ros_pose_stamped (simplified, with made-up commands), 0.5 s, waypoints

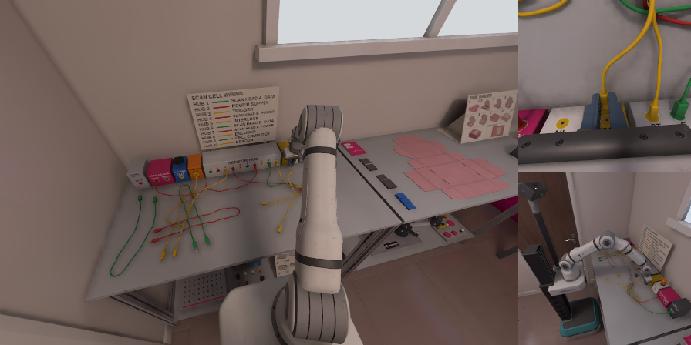R 709 -208 48, 22 0 -98, -1 100 0, 11. Base. Camera 3 132 727, 70 -16 -70, -22 -97 0
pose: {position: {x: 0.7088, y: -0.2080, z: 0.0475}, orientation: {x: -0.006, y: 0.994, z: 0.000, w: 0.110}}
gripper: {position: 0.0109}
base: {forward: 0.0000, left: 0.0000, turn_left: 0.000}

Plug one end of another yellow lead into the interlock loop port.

pose: {position: {x: 0.7268, y: -0.2076, z: 0.0469}, orientation: {x: -0.006, y: 0.994, z: 0.000, w: 0.109}}
gripper: {position: 0.0000}
